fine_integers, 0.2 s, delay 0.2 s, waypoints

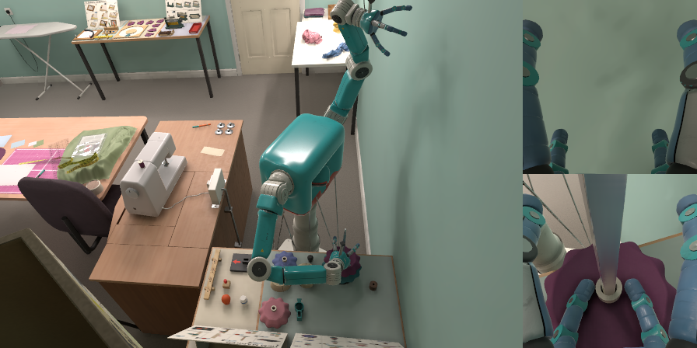R 324 -212 931, -14 84 -52, 75 -25 -61, 89, tips 0 -73 123, 72 0 123, 0 29 126, -30 0 126. L 308 108 1800, 98 -14 -13, -6 -89 46, 126, tips 0 73 123, 73 0 123, 0 -73 123, -73 0 123. Base. Camera 644 -1058 2326, -47 54 -70, 82 57 -11
32429,-21202,93119,-19081,-9737,-3606,8888,0,-7290,12293,7244,0,12325,0,2938,12590,-2998,0,12574,30771,10828,179953,20723,3583,17501,12610,0,7273,12311,7279,0,12309,0,-7279,12309,-7279,0,12308,0,0,0

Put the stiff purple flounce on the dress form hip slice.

32304,-21898,93619,-19055,-9630,-3714,9957,0,-7276,12299,7235,0,12329,0,3796,12735,-3813,0,12701,30893,10844,180002,20822,3554,17472,12610,0,7273,12311,7281,0,12307,0,-7281,12308,-7280,0,12308,3,-2,5
